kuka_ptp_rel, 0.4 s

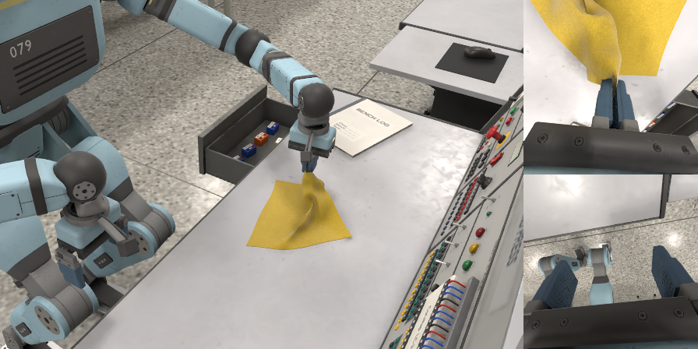R joints 80 57 -85 112 -96 89 -125, 537 -312 323, 0 0 -100, 0 -100 0, 94. L joints 57 29 -57 82 59 -100 -41, 679 222 239, 0 0 -100, -99 -13 0, 3. Torso joints 262. Camera 1088 -754 1021, -38 69 -61, 86 50 3

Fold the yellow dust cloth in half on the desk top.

L: PTP_REL {A1 -4.09, A2 0.85, A3 -0.96, A4 1.74, A5 -1.81, A6 3.23, A7 1.02}
L: GRIP(4.5)
